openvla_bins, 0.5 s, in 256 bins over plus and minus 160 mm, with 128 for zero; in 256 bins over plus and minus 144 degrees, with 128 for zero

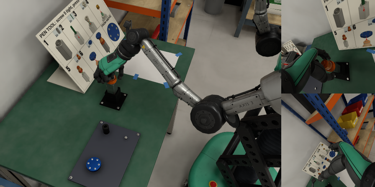R 166 -433 855, -93 35 9, -15 -59 79, 96, tips 15 -12 123, 21 106 124, 4 106 125, -13 107 122, -28 104 102. L -112 -59 953, 1 61 79, 98 -15 11, 49, tips 15 -15 124, 24 -78 125, 7 -78 125, -10 -40 65, -22 -39 59. Base. Camera 841, 0 -63 -78

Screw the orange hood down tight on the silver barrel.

128 128 128 128 128 128 255 128 128 128 128 128 128 128 128 128 128 128 128 128 128 128 128 128 128 128 103 97 100 128 124 128 128 133 128 128 133 128 128 128 128 128 128 128 128 128 128
